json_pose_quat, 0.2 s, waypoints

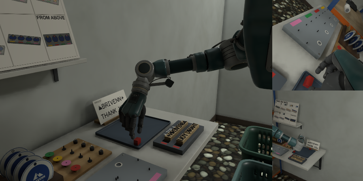R 440 -204 49, 0 0 -100, -2 100 0, 18, tips 15 23 125, 15 70 125, 7 44 75, -10 40 66, -21 39 60. Base. Camera 87 390 412, 49 -83 -29, -87 -50 -3
{"arm": {"position": [0.440, -0.204, 0.049], "rotation": [0.002, -0.009, 1.000, 0.001], "gripper": 0.018, "thumb": [0.015, 0.023, 0.125], "index": [0.015, 0.070, 0.125], "middle": [0.007, 0.044, 0.075], "ring": [-0.010, 0.040, 0.066], "little": [-0.021, 0.039, 0.060]}, "base": [0.000, 0.000, 0.000]}

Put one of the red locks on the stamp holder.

{"arm": {"position": [0.440, -0.205, 0.046], "thumb": [0.015, 0.024, 0.124], "index": [0.015, 0.069, 0.125], "middle": [0.006, 0.044, 0.075], "ring": [-0.010, 0.041, 0.066], "little": [-0.021, 0.039, 0.059]}}
